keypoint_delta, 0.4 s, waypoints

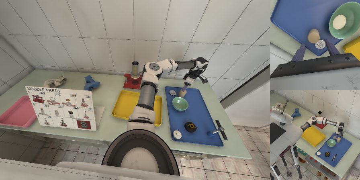R 410 553 489, 0 100 0, -63 0 -78, 68. Base. Camera 1472, 0 77 64, 100 0 0

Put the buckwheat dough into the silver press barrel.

R508512496500500501500501501 B500500500
